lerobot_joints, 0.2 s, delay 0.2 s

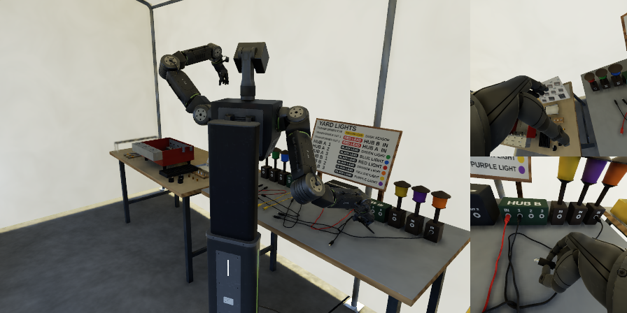R joints -49 13 43 106 60 -37 20, 197 -489 886, 36 37 -86, 55 -83 -13, 3, tips 14 27 90, 15 47 92, 5 38 53, -8 36 47, -18 35 43. L joints -8 131 35 97 117 -70 29, 479 305 1465, 0 0 -100, -100 0 0, 81, tips 13 10 103, 18 -89 104, 3 -90 105, -11 -90 102, -24 -88 86. Torso joints 889. Base. Camera -1211 -461 1570, 89 37 -28, 38 -92 0
{"right_j1.pos": -49.4, "right_j2.pos": 13.3, "right_j3.pos": 42.9, "right_j4.pos": 105.9, "right_j5.pos": 60.2, "right_j6.pos": -37.4, "right_j7.pos": 20.4, "right_grip.pos": 4, "right_thumb_x.pos": 14.0, "right_thumb_y.pos": 26.6, "right_thumb_z.pos": 90.5, "right_index_x.pos": 15.4, "right_index_y.pos": 47.0, "right_index_z.pos": 91.9, "right_middle_x.pos": 5.4, "right_middle_y.pos": 37.9, "right_middle_z.pos": 52.9, "right_ring_x.pos": -8.3, "right_ring_y.pos": 35.9, "right_ring_z.pos": 46.7, "right_little_x.pos": -18.1, "right_little_y.pos": 35.4, "right_little_z.pos": 43.0, "left_j1.pos": -8.5, "left_j2.pos": 130.9, "left_j3.pos": 34.7, "left_j4.pos": 96.8, "left_j5.pos": 116.7, "left_j6.pos": -70.2, "left_j7.pos": 29.3, "left_grip.pos": 100, "left_thumb_x.pos": 12.7, "left_thumb_y.pos": 10.4, "left_thumb_z.pos": 103.3, "left_index_x.pos": 17.7, "left_index_y.pos": -89.1, "left_index_z.pos": 104.3, "left_middle_x.pos": 3.3, "left_middle_y.pos": -89.5, "left_middle_z.pos": 105.2, "left_ring_x.pos": -10.6, "left_ring_y.pos": -90.1, "left_ring_z.pos": 102.1, "left_little_x.pos": -23.6, "left_little_y.pos": -87.9, "left_little_z.pos": 85.7, "t1.pos": 889.2, "forward.pos": 0.0, "left.pos": 0.0, "turn_left.pos": 0.0}

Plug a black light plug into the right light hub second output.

{"right_j1.pos": -41.8, "right_j2.pos": 7.4, "right_j3.pos": 44.9, "right_j4.pos": 109.5, "right_j5.pos": 40.2, "right_j6.pos": -44.6, "right_j7.pos": 40.7, "right_grip.pos": 0, "right_thumb_x.pos": 15.0, "right_thumb_y.pos": 32.1, "right_thumb_z.pos": 88.3, "right_index_x.pos": 16.1, "right_index_y.pos": 41.8, "right_index_z.pos": 89.3, "right_middle_x.pos": 5.4, "right_middle_y.pos": 38.0, "right_middle_z.pos": 52.9, "right_ring_x.pos": -8.6, "right_ring_y.pos": 35.7, "right_ring_z.pos": 46.7, "right_little_x.pos": -17.8, "right_little_y.pos": 35.5, "right_little_z.pos": 43.2, "left_j1.pos": -8.5, "left_j2.pos": 130.9, "left_j3.pos": 34.6, "left_j4.pos": 97.0, "left_j5.pos": 116.6, "left_j6.pos": -70.2, "left_j7.pos": 29.4, "left_grip.pos": 100, "left_thumb_x.pos": 12.7, "left_thumb_y.pos": 10.4, "left_thumb_z.pos": 103.3, "left_index_x.pos": 17.7, "left_index_y.pos": -89.1, "left_index_z.pos": 104.2, "left_middle_x.pos": 3.3, "left_middle_y.pos": -89.5, "left_middle_z.pos": 105.2, "left_ring_x.pos": -10.6, "left_ring_y.pos": -90.1, "left_ring_z.pos": 102.1, "left_little_x.pos": -23.6, "left_little_y.pos": -87.9, "left_little_z.pos": 85.7, "t1.pos": 889.9, "forward.pos": 0.0, "left.pos": 0.0, "turn_left.pos": 0.0}
